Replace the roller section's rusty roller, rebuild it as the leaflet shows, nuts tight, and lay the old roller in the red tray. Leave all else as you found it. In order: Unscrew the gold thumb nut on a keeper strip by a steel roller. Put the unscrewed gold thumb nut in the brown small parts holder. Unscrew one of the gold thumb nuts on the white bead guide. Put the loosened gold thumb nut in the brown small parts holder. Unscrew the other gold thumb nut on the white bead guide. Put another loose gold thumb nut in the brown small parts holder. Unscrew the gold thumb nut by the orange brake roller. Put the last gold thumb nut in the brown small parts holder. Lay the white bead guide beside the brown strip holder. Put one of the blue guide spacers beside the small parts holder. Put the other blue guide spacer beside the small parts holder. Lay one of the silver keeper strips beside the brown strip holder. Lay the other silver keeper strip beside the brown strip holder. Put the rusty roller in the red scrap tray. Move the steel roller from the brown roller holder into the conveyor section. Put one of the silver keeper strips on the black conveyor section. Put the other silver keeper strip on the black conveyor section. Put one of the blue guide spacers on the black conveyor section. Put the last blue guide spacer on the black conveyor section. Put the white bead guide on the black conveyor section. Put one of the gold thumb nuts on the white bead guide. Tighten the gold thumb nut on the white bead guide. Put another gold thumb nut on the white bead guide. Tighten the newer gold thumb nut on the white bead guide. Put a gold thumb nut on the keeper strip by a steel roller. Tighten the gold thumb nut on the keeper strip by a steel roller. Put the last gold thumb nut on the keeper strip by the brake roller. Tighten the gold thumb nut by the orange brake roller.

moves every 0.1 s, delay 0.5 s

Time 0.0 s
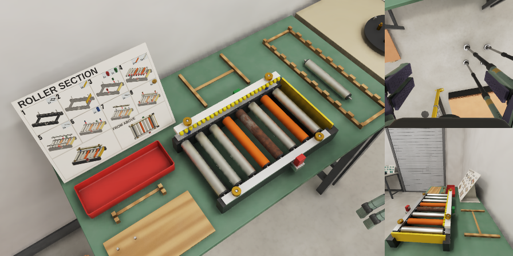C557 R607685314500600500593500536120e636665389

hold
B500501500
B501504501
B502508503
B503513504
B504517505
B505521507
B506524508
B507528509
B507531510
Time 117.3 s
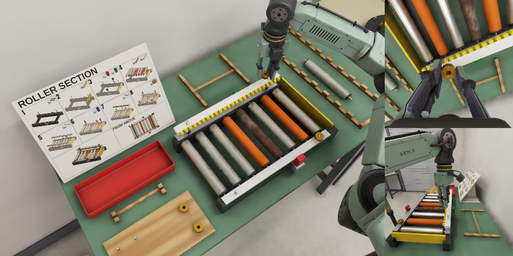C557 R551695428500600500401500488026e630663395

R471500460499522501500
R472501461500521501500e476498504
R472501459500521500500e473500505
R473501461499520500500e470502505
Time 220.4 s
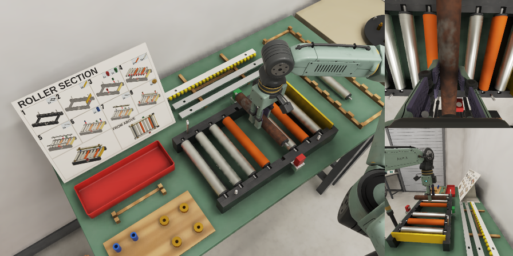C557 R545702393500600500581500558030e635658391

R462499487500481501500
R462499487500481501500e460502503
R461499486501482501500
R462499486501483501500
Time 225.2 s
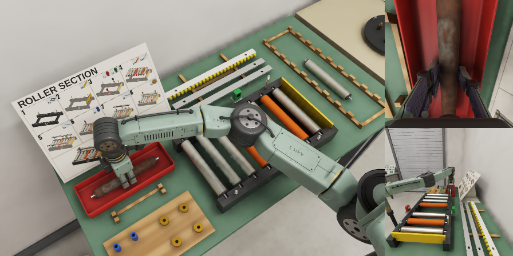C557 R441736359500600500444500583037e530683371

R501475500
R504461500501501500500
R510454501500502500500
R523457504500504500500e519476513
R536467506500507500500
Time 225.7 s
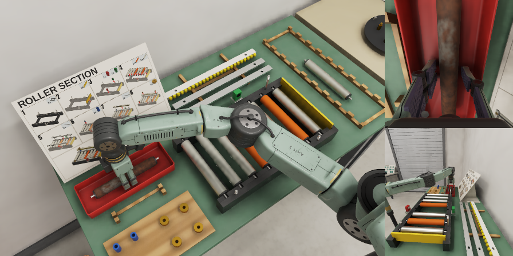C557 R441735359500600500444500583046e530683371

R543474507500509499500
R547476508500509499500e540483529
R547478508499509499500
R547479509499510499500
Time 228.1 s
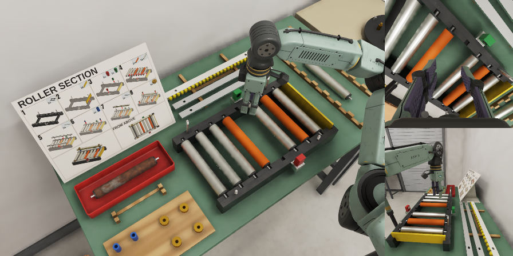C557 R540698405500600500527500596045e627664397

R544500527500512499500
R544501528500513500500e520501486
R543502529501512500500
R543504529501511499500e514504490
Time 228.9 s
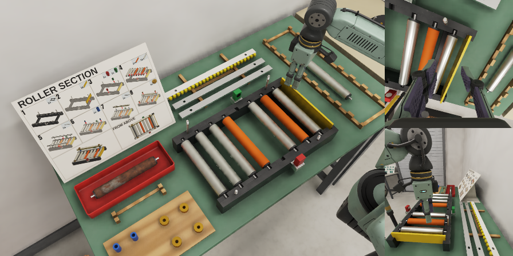C557 R579699430499600499561501579046e652664384

R538517531501507499500
R536520531501507499500e501510504
R529528524501506500500
R520536516501504500500
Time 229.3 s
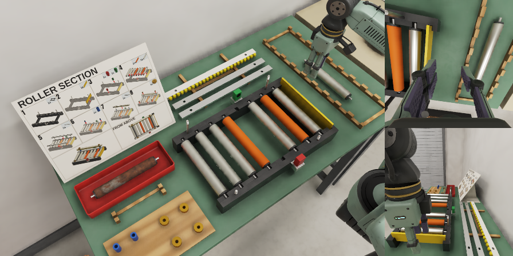C557 R598702443500600499573500568045e658668381

R511536510e504516501
R502526504
R499512500
hold
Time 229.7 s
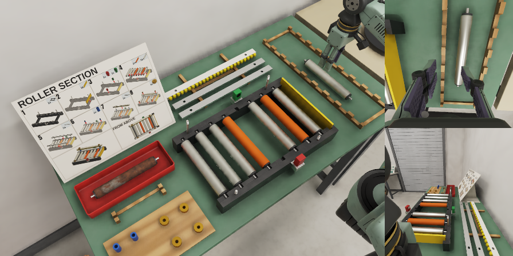C557 R616709457500600500581500559046e659672381

hold
R499500500
hold
hold
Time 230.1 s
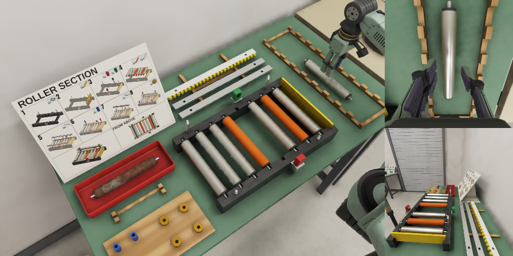C557 R621723461500600500583500556045e661678382

R500504500
R500509500
R501514500
R501518500
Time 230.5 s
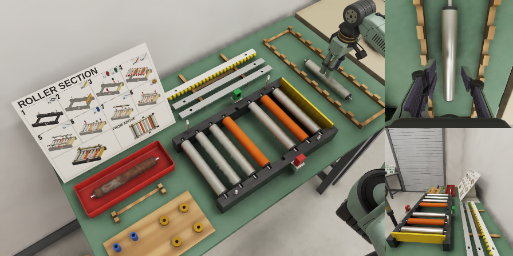C557 R621724461500600501583500556045e661679381

R500520500
R500518500500501500500
R500515500
R500510499e501501499
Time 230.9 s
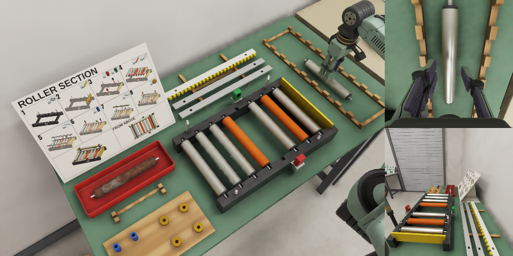C557 R621727461500600501583500556045e661680381

hold
R500500500
hold
hold
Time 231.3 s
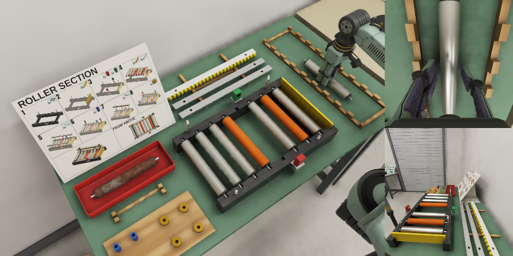C557 R621735461500600500583500555046e662685381

R500501500500500500474
hold
R500500500
hold
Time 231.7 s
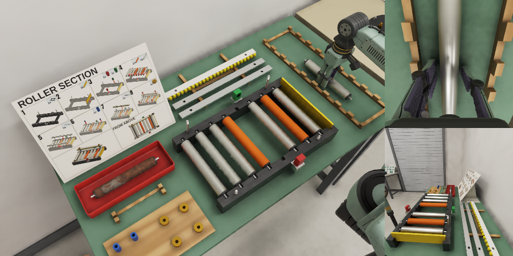C557 R621736461500600501583500555045e663685381

hold
hold
hold
hold
hold
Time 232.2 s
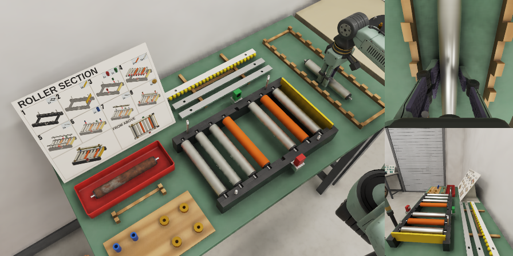C557 R621737461500600501583500555031e663685381

hold
R500489500
R500478500
R501466499
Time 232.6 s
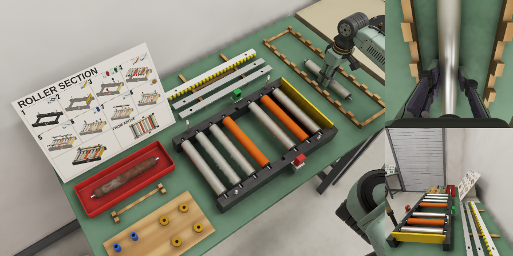C557 R621737461500600501583500555030e663685381

R501459498e495479500
R498456496
R493458491
R487469481e501482494
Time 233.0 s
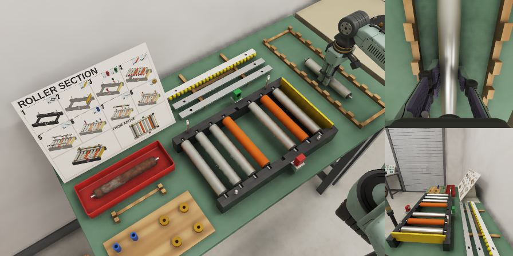C557 R621734461500600501583500555030e663684381

R481477472
R478482468
R477487467e506491490
R475489465
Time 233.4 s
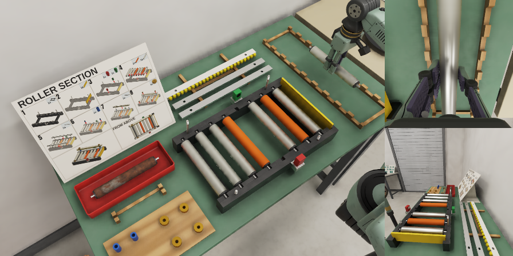C557 R621716460500600501583500555030e661676381

R474489466
R473492468e500492496
R470494469
R467497470
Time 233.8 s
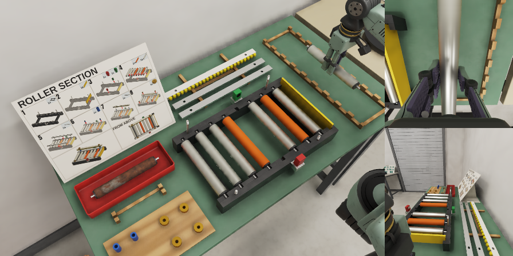C557 R612707447500600501583499555030e663671377

R465499472e492493505
R465501475
R464502475e488492509
R464502475
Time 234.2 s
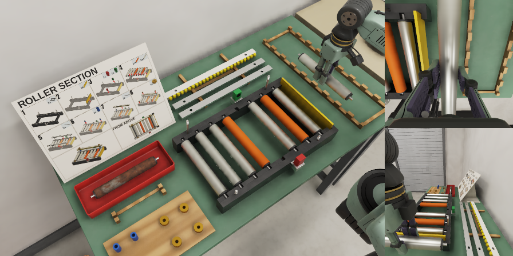C557 R601703433500600501583499555030e664667373

R464502475e484492510
R463502475
R464502475e480491511
R464501475
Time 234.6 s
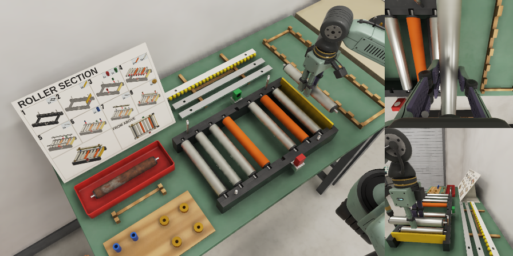C557 R585703421500600501583499555030e661664375

R465501475e477499517
R464503475e474506521
R466507477
R473517481
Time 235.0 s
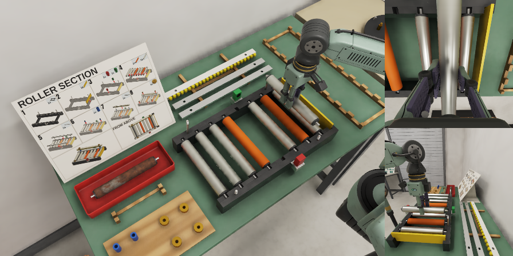C557 R570704410500600501583499555030e655660380

R482527487
R492527494
R498520498
R500510500e501502500
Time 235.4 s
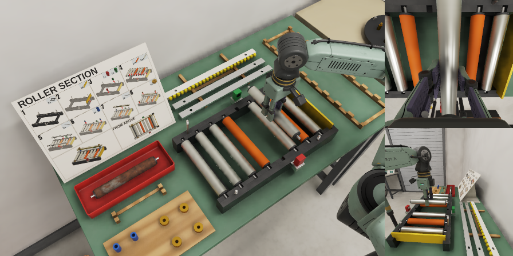C557 R554705399500600501583499555030e644659387

hold
R501499500
hold
hold
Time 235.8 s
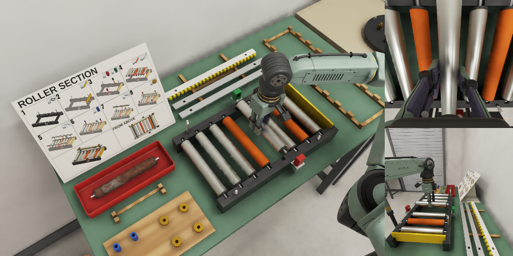C557 R547716394500600500583500555030e637662392

hold
R500502500
R500505500
R500508500500499500500
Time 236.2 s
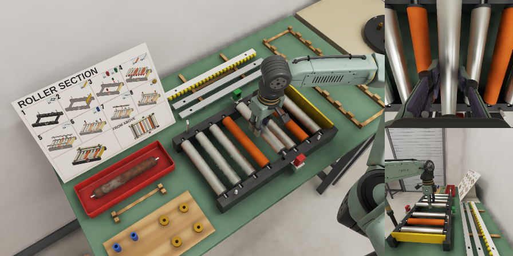C557 R547718394500600501583500555030e638662392

R500509500
R500510500
R500510500
R500510500
R500509500
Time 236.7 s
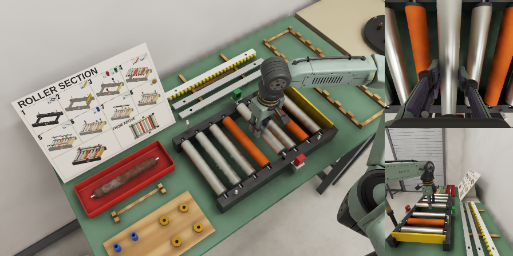C557 R548719394500600500583500555030e638663392

R500507500
R500505500
R500502500
hold
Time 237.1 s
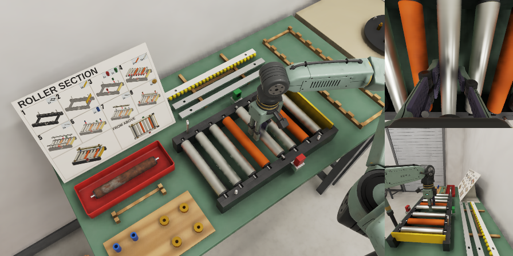C557 R548724394500600500583500556030e638665393

hold
R500500500500500500515
R500500500500500500509
hold
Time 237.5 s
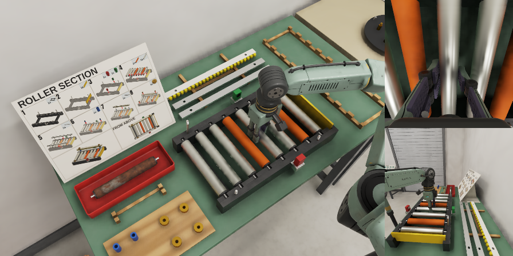C557 R548727394500600500583500556030e638667393

hold
R500495500
R501485500e500491497
R500473501500499500500
R498464503500498500500
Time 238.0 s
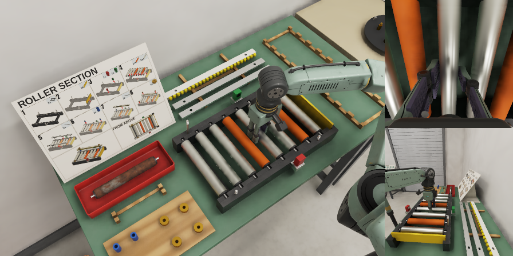C557 R548727394500600500583500556037e638667393

R495463510500493500500e491488498
R491470519500486499500
R488477526500481499500
R487482529500479500500
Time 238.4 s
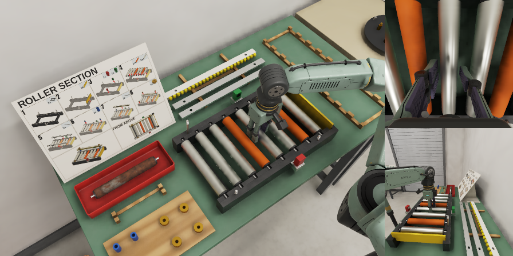C557 R548724394500600501583500556040e638665393

R488485530500478500500e482504509
R488489528500478500500
R488492527500478500500
R490495527501478500500
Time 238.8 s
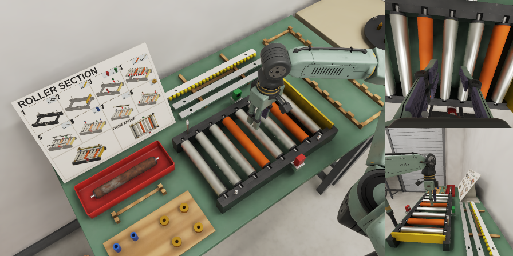C557 R546709398500600501576500565039e635661393

R491497526501479500491e485503505
R491499525501479500500
R491501525501478500500
R491502525501478500500
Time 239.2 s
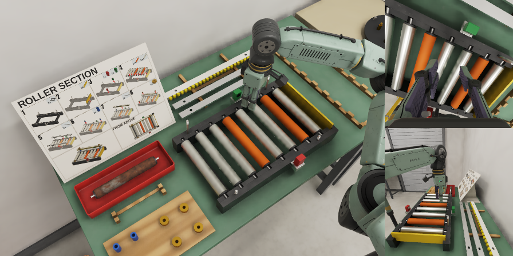C557 R540702411500600500550500586039e626663397

R491503526501478500500
R491506524501479500500e484505504
R491511524501479500500e486500502
R491515523501479500500e488497500
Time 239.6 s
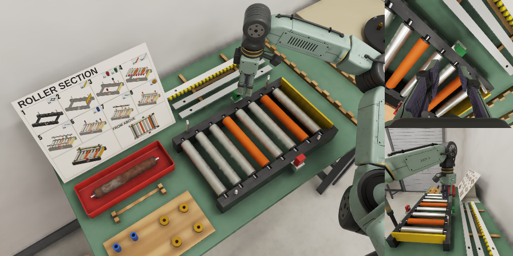C557 R536700423500600500519500598033e619666400

R490521522501478501500
R491529521500478501500
R492535518500482500500e492517505
R495540512501488500500
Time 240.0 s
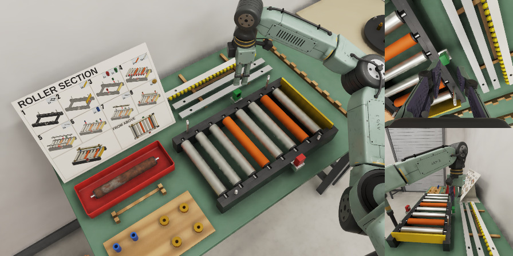C557 R532702434500600500486500599030e611669402

R497536505501494500500
R499529502
R500516501
R500506500
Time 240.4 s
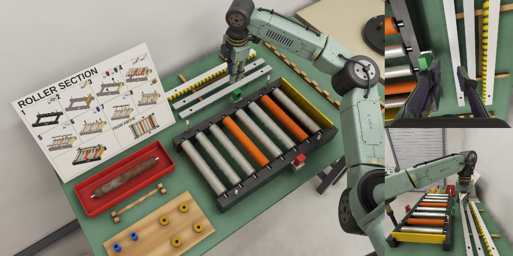C557 R527711444500600499454501589031e605672403

hold
hold
R500502500
R500504500
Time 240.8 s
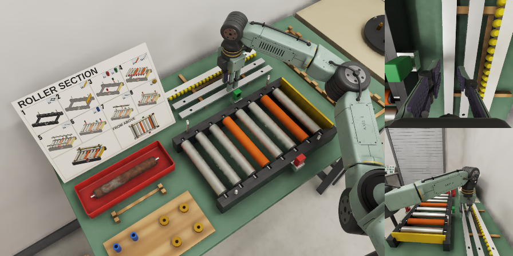C557 R526726447501600500444501583030e604680405

R500507500e503500500
R500508500
R500508500
R500509500
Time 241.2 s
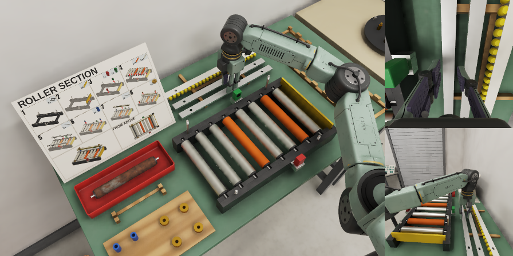C557 R526728447501600500444500583031e604681405

R501507500
R501505499
hold
R500501500
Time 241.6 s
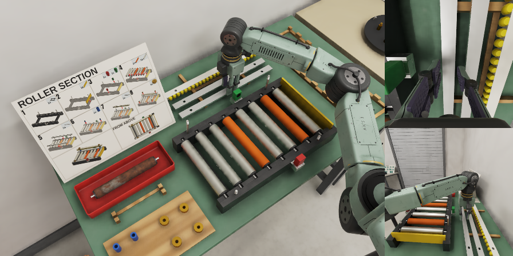C557 R526731447501600500444500583030e605681405

hold
hold
R500500500500500500481
hold
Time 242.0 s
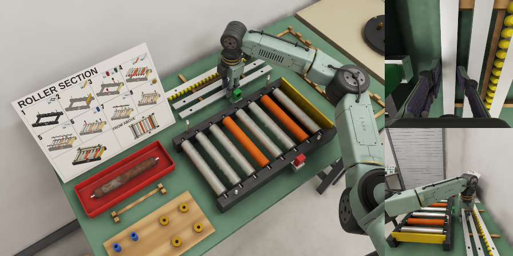C557 R526734447501600500444500583031e606683406

hold
hold
hold
hold
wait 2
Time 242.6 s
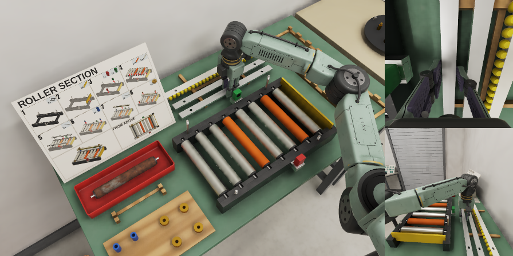C557 R526734447501600500444500583025e606683406

R500490500
R500479500
R500468500
R500461499e496479496
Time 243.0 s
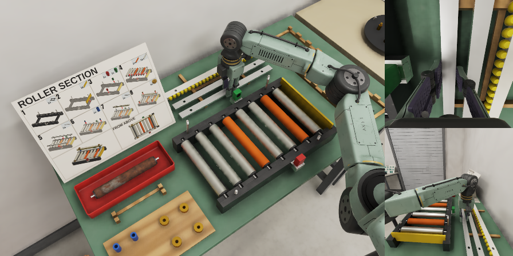C557 R526734447501600500444500583025e606683406

R501459497
R504460493
R508464488e508482494
R512468483
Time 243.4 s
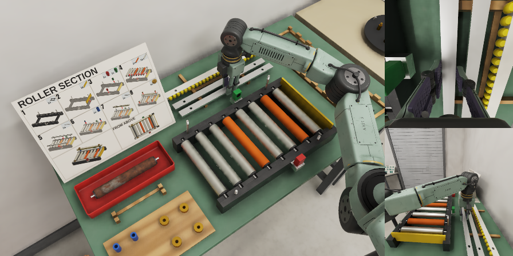C557 R526730447501600500444500583024e605682405

R516471476
R516478471e524488493
R516487467
R516493464e526495493
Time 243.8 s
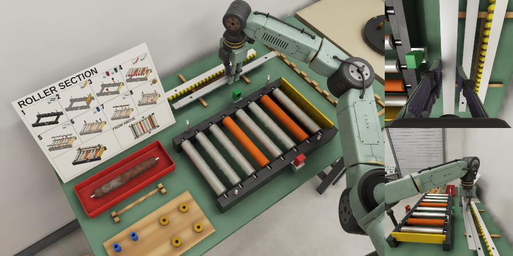C557 R527713445500600500444500583024e604673404

R516497463
R517499463e526499493
R517500463
R516500463e522499492
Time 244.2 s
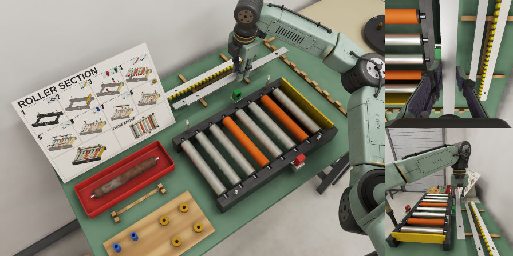C557 R533701435500600501444499583024e612667401

R515500463499500500500
R515500462
R514501461e518498492
R512503462
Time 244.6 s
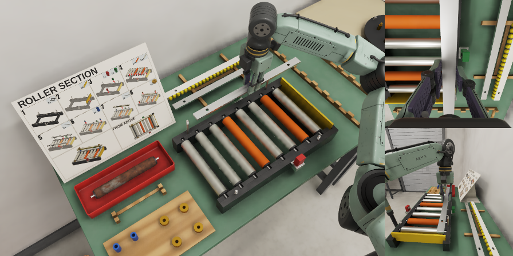C557 R541699419500600501444499583024e624665398

R512504462
R511504462e513499493
R511505462
R511505461e510497493
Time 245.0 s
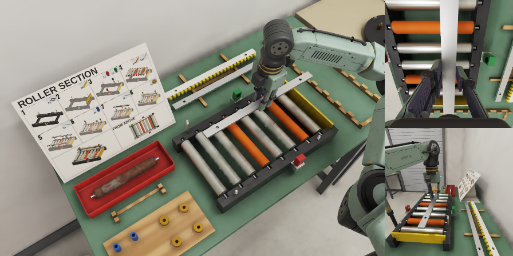C557 R548699403500600501445499583024e633665395

R511505461
R511507463
R508516470e507502497
R506524479
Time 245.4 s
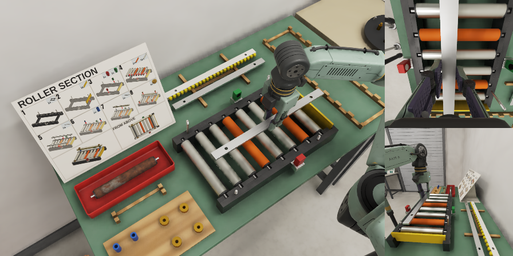C557 R553700386500600501445499583024e640664391

R503524488
R500517496
R500510499
hold
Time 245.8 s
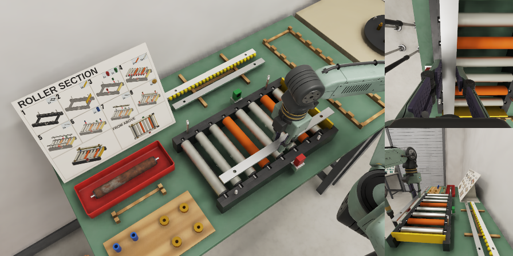C557 R558703369500600501445499583024e644663388

hold
hold
R500501500
R500503500
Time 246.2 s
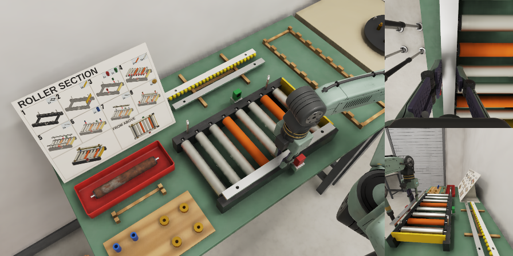C557 R560713363500600500445500583024e645666389

R500505500
R500507500
R500507500e501500500
R500507500
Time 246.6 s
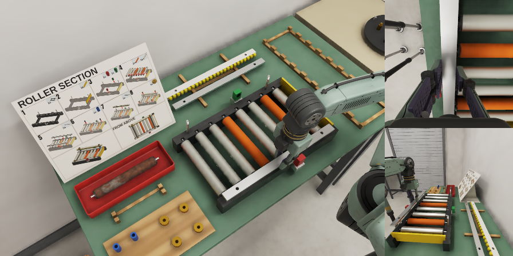C557 R560714363500600500444500583024e645666389

R500507500
R500507500
R500507500
R500507499
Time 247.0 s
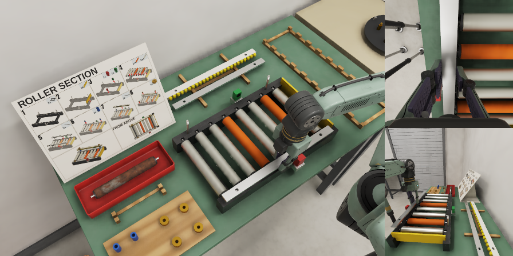C557 R560717363500600500444500583024e645667389

R500506499
R500504500
hold
hold
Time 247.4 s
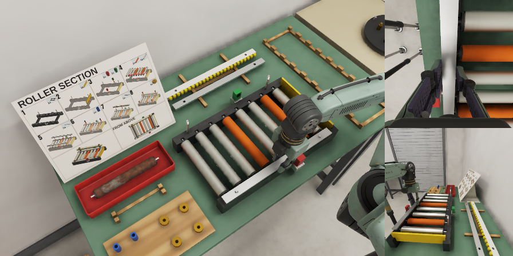C557 R560720364500600500444500583024e646668390

R500500500500500500514
R500500500500500500507
hold
hold
